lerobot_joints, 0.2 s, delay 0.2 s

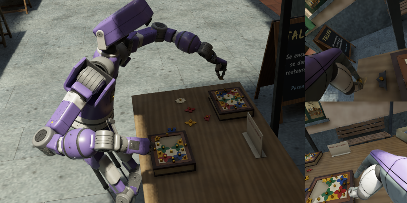R joints 162 125 -130 116 -70 70 -172, 335 -346 212, -5 71 -70, 100 7 0, 15, tips 15 26 124, 15 68 125, 6 44 74, -10 40 66. L joints 91 76 -88 87 48 -60 78, 503 532 92, 0 1 -100, -64 -77 -1, 1, tips 15 -35 124, 16 -58 125, 7 -44 65, -10 -42 58. Torso joints 476. Base. Camera 798 -1457 1135, -30 80 -51, 95 30 -9
{"right_j1.pos": 162.1, "right_j2.pos": 125.2, "right_j3.pos": -129.6, "right_j4.pos": 115.6, "right_j5.pos": -70.0, "right_j6.pos": 69.6, "right_j7.pos": -172.2, "right_grip.pos": 15, "right_thumb_x.pos": 15.1, "right_thumb_y.pos": 25.9, "right_thumb_z.pos": 124.4, "right_index_x.pos": 15.5, "right_index_y.pos": 67.7, "right_index_z.pos": 125.4, "right_middle_x.pos": 6.5, "right_middle_y.pos": 43.7, "right_middle_z.pos": 74.1, "right_ring_x.pos": -10.0, "right_ring_y.pos": 40.2, "right_ring_z.pos": 65.7, "left_j1.pos": 91.2, "left_j2.pos": 75.7, "left_j3.pos": -88.1, "left_j4.pos": 86.9, "left_j5.pos": 47.7, "left_j6.pos": -59.8, "left_j7.pos": 78.0, "left_grip.pos": 2, "left_thumb_x.pos": 15.3, "left_thumb_y.pos": -34.7, "left_thumb_z.pos": 124.5, "left_index_x.pos": 15.7, "left_index_y.pos": -58.3, "left_index_z.pos": 125.4, "left_middle_x.pos": 6.9, "left_middle_y.pos": -44.0, "left_middle_z.pos": 65.3, "left_ring_x.pos": -10.2, "left_ring_y.pos": -42.3, "left_ring_z.pos": 58.2, "t1.pos": 476.1, "forward.pos": 0.0, "left.pos": 0.0, "turn_left.pos": 0.0}

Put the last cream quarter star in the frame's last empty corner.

{"right_j1.pos": 162.1, "right_j2.pos": 125.1, "right_j3.pos": -129.6, "right_j4.pos": 115.6, "right_j5.pos": -70.0, "right_j6.pos": 69.6, "right_j7.pos": -172.2, "right_grip.pos": 15, "right_thumb_x.pos": 14.8, "right_thumb_y.pos": 25.8, "right_thumb_z.pos": 124.4, "right_index_x.pos": 15.3, "right_index_y.pos": 68.1, "right_index_z.pos": 125.3, "right_middle_x.pos": 6.4, "right_middle_y.pos": 43.8, "right_middle_z.pos": 74.3, "right_ring_x.pos": -9.9, "right_ring_y.pos": 40.3, "right_ring_z.pos": 65.4, "left_j1.pos": 91.0, "left_j2.pos": 80.3, "left_j3.pos": -86.7, "left_j4.pos": 100.2, "left_j5.pos": 47.8, "left_j6.pos": -57.5, "left_j7.pos": 70.3, "left_grip.pos": 0, "left_thumb_x.pos": 15.3, "left_thumb_y.pos": -42.1, "left_thumb_z.pos": 122.2, "left_index_x.pos": 16.8, "left_index_y.pos": -50.8, "left_index_z.pos": 123.3, "left_middle_x.pos": 6.9, "left_middle_y.pos": -44.6, "left_middle_z.pos": 64.5, "left_ring_x.pos": -10.2, "left_ring_y.pos": -42.1, "left_ring_z.pos": 57.6, "t1.pos": 476.1, "forward.pos": 0.0, "left.pos": 0.0, "turn_left.pos": 0.0}
